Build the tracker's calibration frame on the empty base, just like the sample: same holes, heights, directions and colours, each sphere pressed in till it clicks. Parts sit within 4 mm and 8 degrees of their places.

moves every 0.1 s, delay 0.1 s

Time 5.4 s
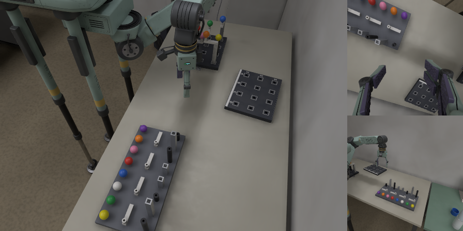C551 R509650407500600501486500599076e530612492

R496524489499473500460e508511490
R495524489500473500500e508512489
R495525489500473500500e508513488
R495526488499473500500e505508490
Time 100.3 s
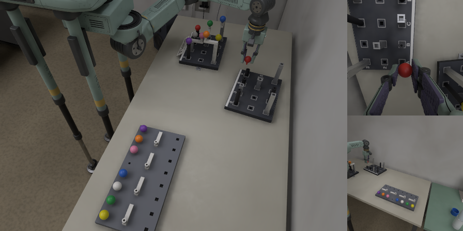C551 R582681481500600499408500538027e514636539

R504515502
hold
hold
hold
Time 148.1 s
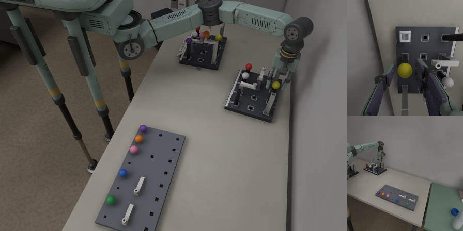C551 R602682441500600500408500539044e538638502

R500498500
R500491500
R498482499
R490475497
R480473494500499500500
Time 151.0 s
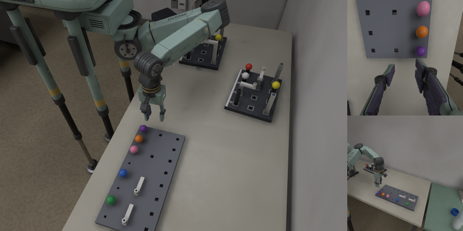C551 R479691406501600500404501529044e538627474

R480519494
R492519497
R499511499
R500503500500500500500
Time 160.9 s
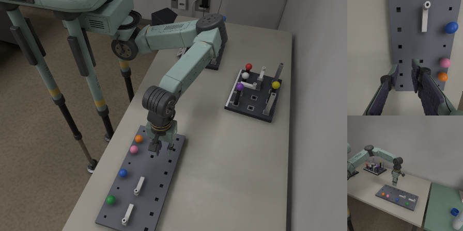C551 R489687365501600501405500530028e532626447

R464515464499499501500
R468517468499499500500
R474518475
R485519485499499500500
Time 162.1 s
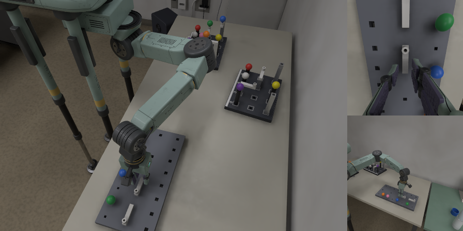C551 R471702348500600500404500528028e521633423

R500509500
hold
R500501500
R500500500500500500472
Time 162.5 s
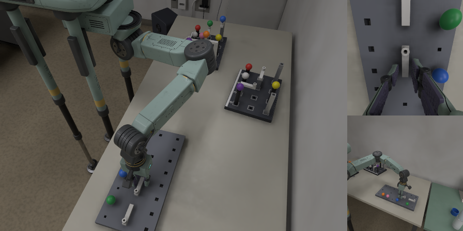C551 R471705348500600500404500528028e522635422

hold
hold
hold
hold
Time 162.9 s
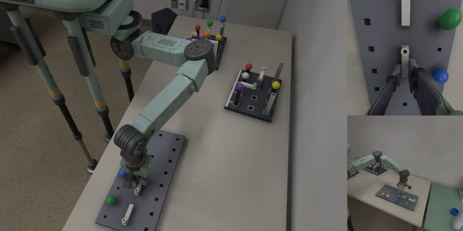C551 R471705348500600500404500528014e522635422

hold
hold
hold
R500499500
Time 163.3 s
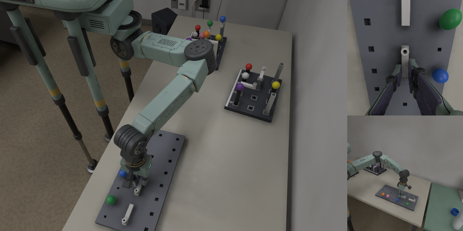C551 R471705348500600500404500528013e522635422

R500491500
R501481501
R507473506
R515471513
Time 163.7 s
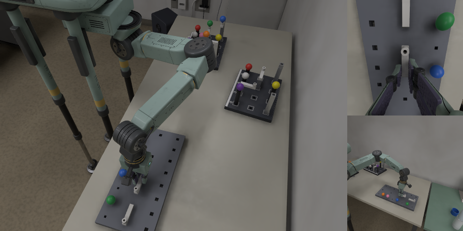C551 R472700348500600500404500528013e522633423

R525472522500501500500
R532476529
R538479533
R539482533501501500500
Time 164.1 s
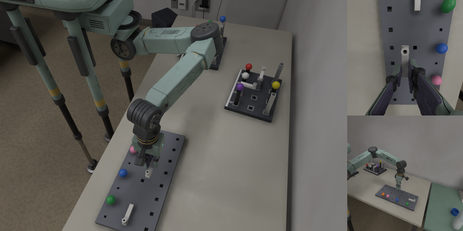C551 R483688358500600499404500529013e527627435

R541484534
R540485535501501500500
R541486535
R541488535501501500500
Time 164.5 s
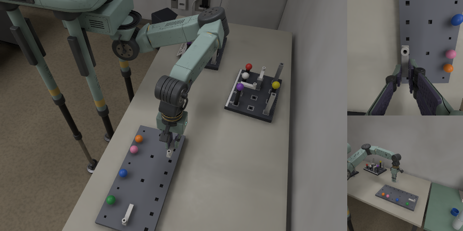C551 R501681373500600499405500530013e534624455

R541489535501501500500
R541489535501501500500
R540490535501501500500
R541490536
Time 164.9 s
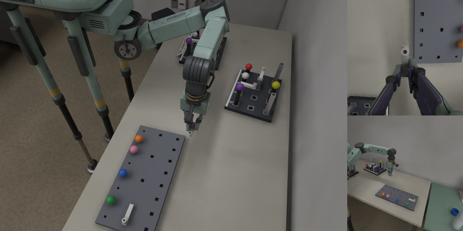C551 R519676388500600500405500532013e537625474

R541491536500501500500
R542491535
R542491535500501499500
R541491535501501499500
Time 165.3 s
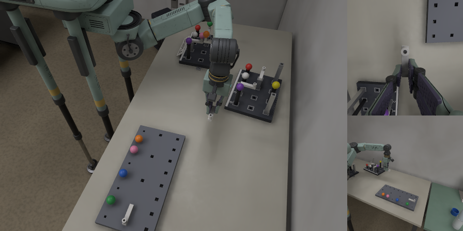C551 R534673401499600499405500533013e537627491

R541492535501501500500
R540492535501501500500
R540493535
R540493535500501499500
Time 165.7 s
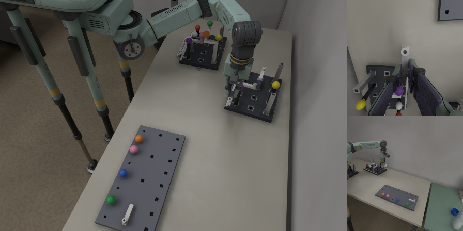C551 R555669419499600500406500534013e534629503

R541493535
R541493535500501500500e492492513
R540494535501501500500e492490510
R542493536501501499500e495495507
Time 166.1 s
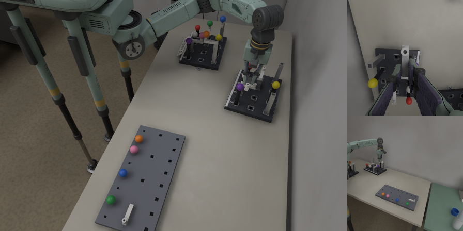C551 R573666434499600500407499536013e532629510

R541495534500501499500
R542496536500501499500
R540497535
R541498535501501499500
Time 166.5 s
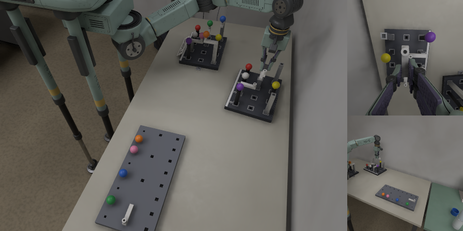C551 R591663449499600499407500537013e531628512

R541500535
R540503534501501499500
R534507528
R526512520500501499500
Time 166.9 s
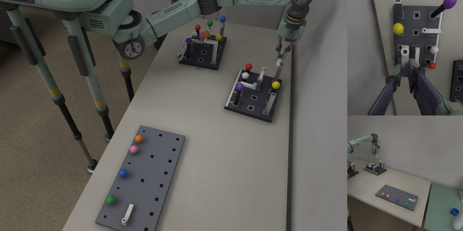C551 R608664464499600500408499539013e533629508

R515516512
R507519504
R502512500
R500504499
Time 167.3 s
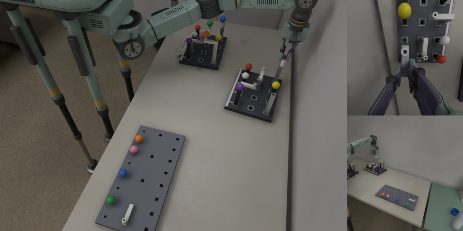C551 R614671469500600500408500539013e535632506

hold
hold
R500503499
R500506500
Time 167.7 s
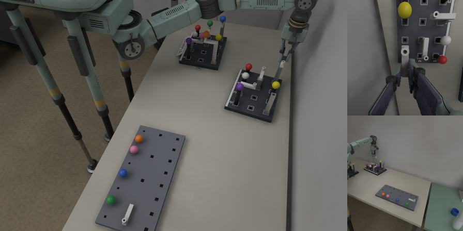C551 R614671469500600500408500539013e535633506

R501507500
R500507500
R500507499
R500508500
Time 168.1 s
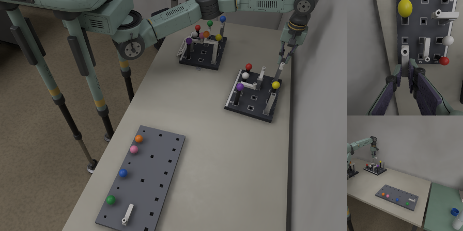C551 R614674469500600500408500539013e535634507

R500508500
R500508500
R500505500
hold
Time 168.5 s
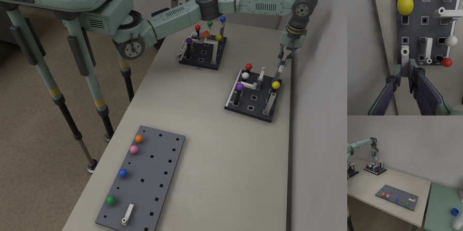C551 R614677468500600500408500539013e535636508

hold
hold
R500501500500500500515
hold
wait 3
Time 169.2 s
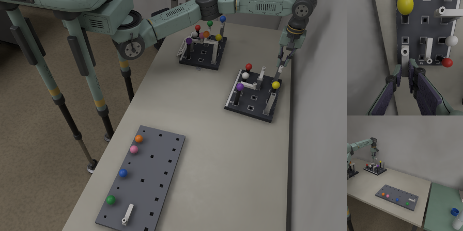C551 R614677468500600500408500539015e535636508

hold
hold
hold
R500498500
R499490499
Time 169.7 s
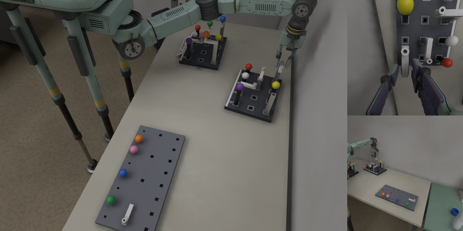C551 R614677468500600500408500539028e535636508

R496481497
R488476489
R479476479
R470481470500499500500
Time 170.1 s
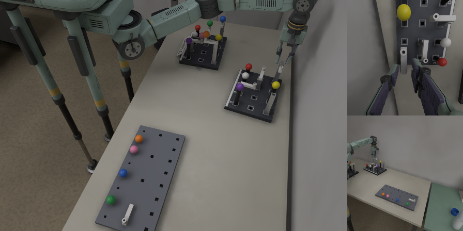C551 R611671466500600500408500539028e534633508

R464487464
R461492461500499501500
R461496461500499501500
R460499461
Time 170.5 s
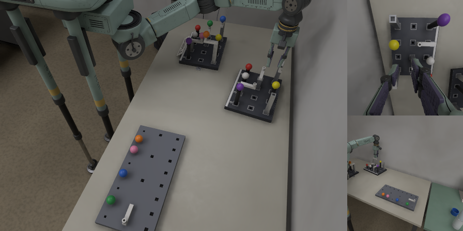C551 R596664452501600500408500538028e532629510

R459501459499499500500
R461502461
R460503460500499501500
R460505460
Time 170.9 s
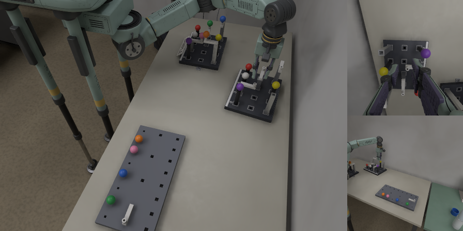C551 R579664435501600500407501537028e532627509

R460506459499499501500
R460506461
R460506461500499501500
R461506461500499501500
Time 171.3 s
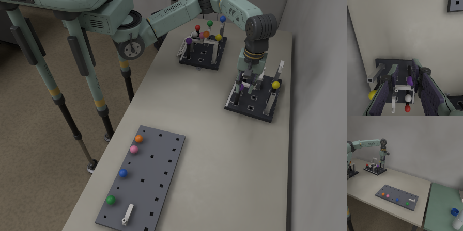C551 R562667418501600500407501536028e534625502

R460507460
R460508460499499500500
R460508460
R460508460
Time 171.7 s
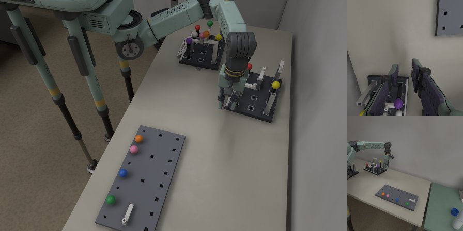C551 R544670402501600500406500534028e536623490

R461508462500499501500
R461508461
R461508462499499500500e499501460
R461509462499499500500e501512457
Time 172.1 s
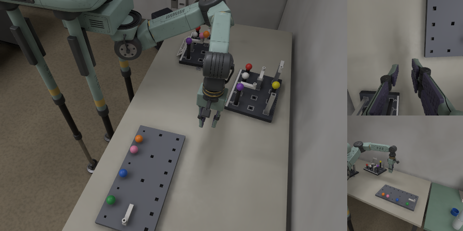C551 R527673385500600501406500533028e536622474

R461510462e500516455
R461510460499499500500
R462510461
R461510462500499500500
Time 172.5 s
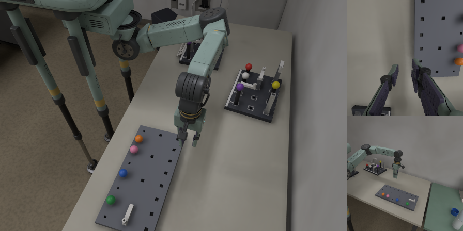C551 R510677368500600500405500532028e535626454

R461511462
R461511461499499501500
R460512461
R462513462499499500500
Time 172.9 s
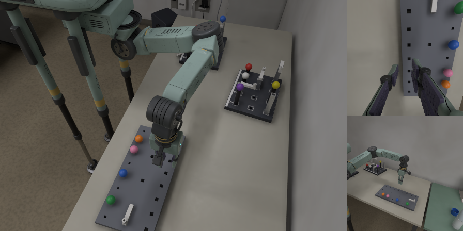C551 R495681353500600501405500531028e527627434

R462514462
R462515462
R463517464499499500500
R469520469
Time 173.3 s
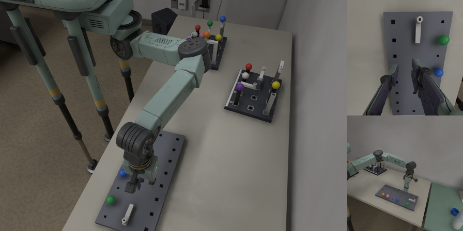C551 R476688335500600501404500529028e515631416

R474522474
R485523484
R494521493
R500513498
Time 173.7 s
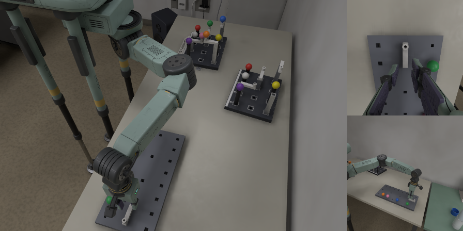C551 R464697324500600501404500528028e504636405

hold
hold
hold
R501506501
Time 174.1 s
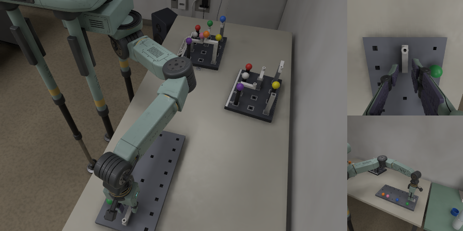C551 R464700324500600500404500528028e505638405

R501512501
R500513500
R500509500
R500504500
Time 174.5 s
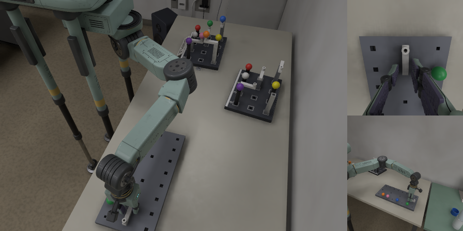C551 R464704324500600500404500528028e505640405

R500501500
hold
R500500500500500500472
hold
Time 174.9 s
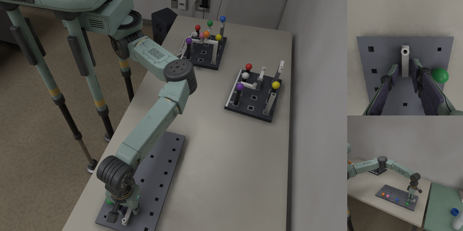C551 R464705324500600500404500528028e505640405

hold
hold
hold
hold
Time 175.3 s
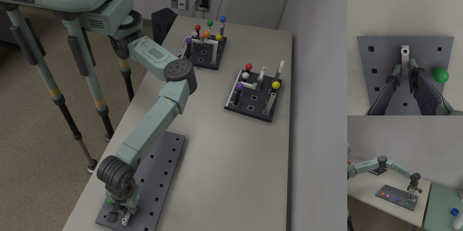C551 R464705324500600500404500528013e505640405

hold
hold
R500495500
R500486500
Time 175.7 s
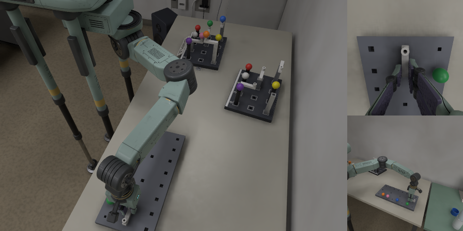C551 R464705324500600500404500528013e505640405

R504478503500501500500
R512475509500504500500
R522475518500508500500
R532476526500512500500
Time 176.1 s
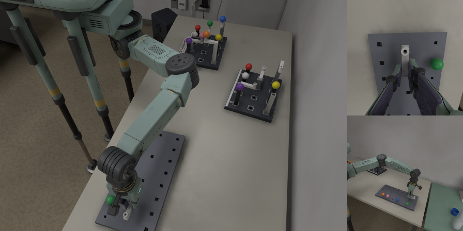C551 R468696327500600499405500532013e507636407

R538479531501514500500
R540482532501515500500
R541485534501516500500
R542486534501516500500
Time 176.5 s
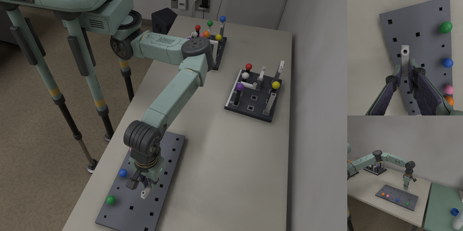C551 R484687340500600499414501552013e519631421

R542486534501516500500
R542487534501516500500
R542489534501516500500
R543489535501516500500
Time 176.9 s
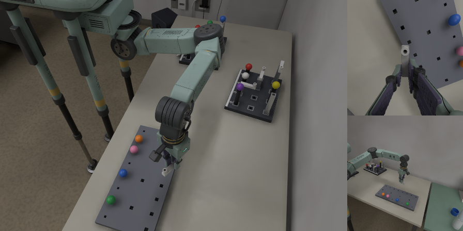C551 R502681354500600499429501571013e530629438

R542489534501516500500
R542490533501516500500
R543490534501516500500
R542490534500515500500
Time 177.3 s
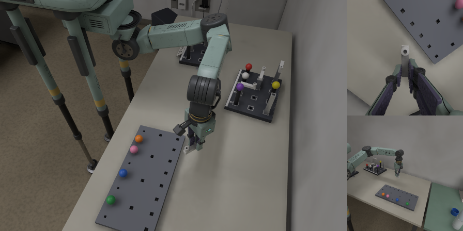C551 R521677369500600500448500585013e537630455

R542491535500516499500
R541491534501516499500
R542491534501516500500
R542491534500516500500e500498530
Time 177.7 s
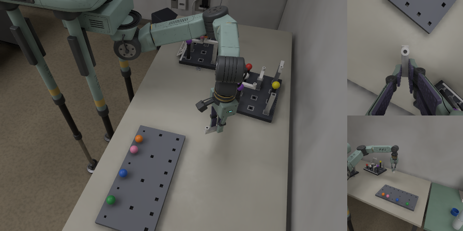C551 R539672384500600500470500595013e539631470

R543492534500516500500e497492530
R542492534501516499500e497495525
R543492535501516499500e498500522
R542493534500516500500
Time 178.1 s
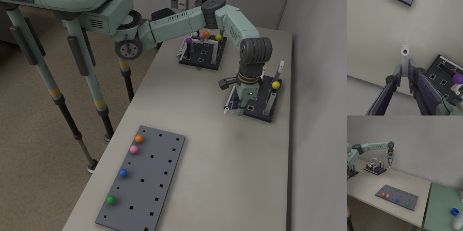C551 R558669398500600500494500600013e539630483

R543493534500516500500
R543494535501516499500e495492515
R542495534500516499500e494489513
R541496534500516499500
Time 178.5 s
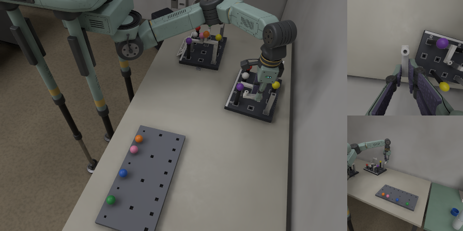C551 R576666413500600500517500598013e538630490

R538499531500515499500
R531503525500512499500
R522509517501508499500
R511515508501504500500
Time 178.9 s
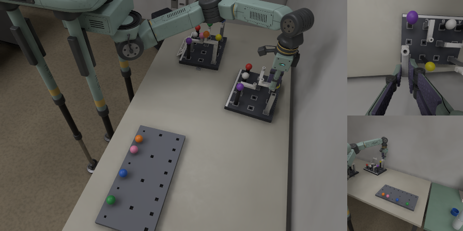C551 R590666425500600499535501594013e537630494

R504514502500502500500
R501507500
hold
hold
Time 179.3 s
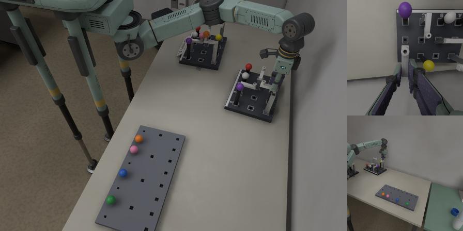C551 R593671427500600500539500592013e538633494

R500503500
R500506500
R500507500
R500506500
